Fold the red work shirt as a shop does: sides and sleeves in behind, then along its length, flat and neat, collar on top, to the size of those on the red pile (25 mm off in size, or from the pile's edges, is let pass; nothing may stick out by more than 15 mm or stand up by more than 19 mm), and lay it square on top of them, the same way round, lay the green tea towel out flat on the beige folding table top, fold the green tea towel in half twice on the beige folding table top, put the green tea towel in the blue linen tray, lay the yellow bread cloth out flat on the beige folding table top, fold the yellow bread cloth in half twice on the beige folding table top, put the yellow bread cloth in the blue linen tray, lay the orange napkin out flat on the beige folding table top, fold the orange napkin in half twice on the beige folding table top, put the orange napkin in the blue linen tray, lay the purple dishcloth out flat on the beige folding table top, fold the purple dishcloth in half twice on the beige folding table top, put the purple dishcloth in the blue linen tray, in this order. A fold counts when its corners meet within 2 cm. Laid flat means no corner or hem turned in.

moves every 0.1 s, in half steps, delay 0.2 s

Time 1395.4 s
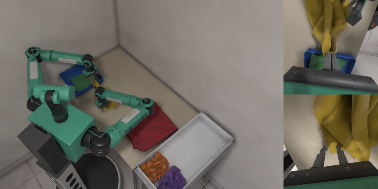C552 R424882513502600502576497565034e505814471 L400846557500600500423500436002e308779557

R502508498
R500508498
R500510498
hold
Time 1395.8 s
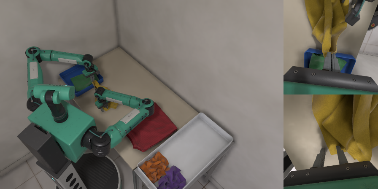C552 R424883513502600502576497565034e505815471 L400846556500600500423500436002e308779557

hold
R500508498
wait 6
R502506498502502500496
R502506500
R504508501502500498493
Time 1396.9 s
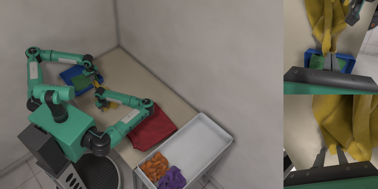C552 R424883513502600502576497565034e505815471 L400846556500600500423500436002e308779557

R506508503
R506508503502500498495
R509506505
R509508505502502498495
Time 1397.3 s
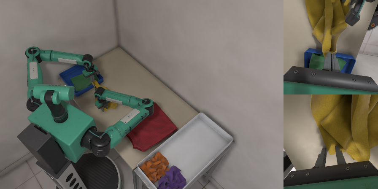C552 R424883513503600502576496565022e505815471 L400846556500600500423500436002e308779557

R511508505
R508508503502500498494
R511508505504500497500
R508508503504500497495
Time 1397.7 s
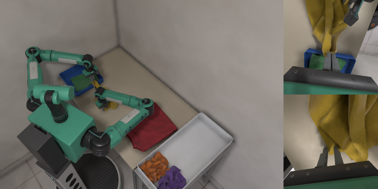C552 R424883514503600503577496564018e505815471 L400846556500600500423500436002e308779557

R508506503503500495500
R508508503503500495496
R511508505505500493500
hold
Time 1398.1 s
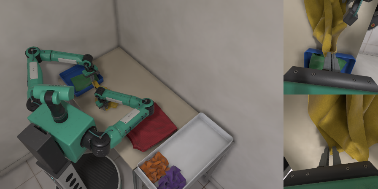C552 R425883514505600504576494564011e505814471 L400846556500600500423500436002e308779557

R508508503503502495500
hold
hold
R508506503
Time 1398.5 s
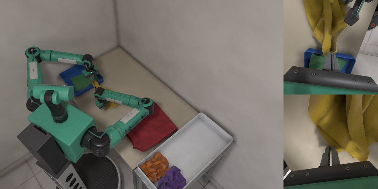C552 R426883515507600506576491564006e504814471 L400846556500600500423500436002e308779557

hold
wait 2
R506502501500500498495
R506494501498500500500
R506482499495500507500
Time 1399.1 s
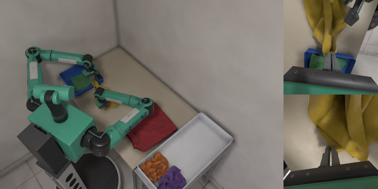C552 R426883515507600506576491564006e505814471 L400846556500600500423500436002e308779557

R503468495493500511500
R505458491495500507500
R499500496500500500500
hold
